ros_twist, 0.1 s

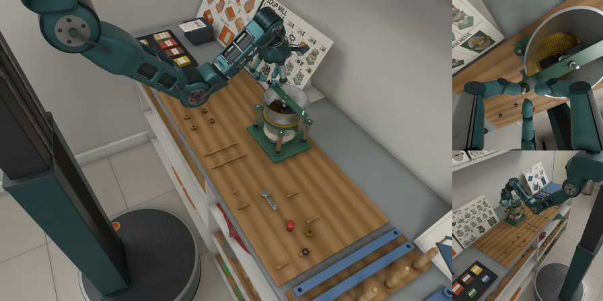R 598 72 209, 0 -1 -100, -80 -60 0, 26, tips 0 -21 136, 18 11 137, -19 11 136. Base. Camera 147 -682 864, 24 61 -76, 93 -36 0

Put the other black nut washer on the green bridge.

twist: {linear: {x: -0.012, y: -0.061, z: 0.052}, angular: {x: 0.00, y: -0.01, z: -0.13}}
gripper: {position: 0.026}
thumb: {thumb_x: 0.000, thumb_y: 0.000, thumb_z: 0.000}
index: {index_x: 0.000, index_y: 0.000, index_z: 0.000}
middle: {middle_x: 0.000, middle_y: 0.000, middle_z: 0.000}
cmd_vel: {linear: {x: 0.000, y: 0.000}, angular: {z: 0.00}}
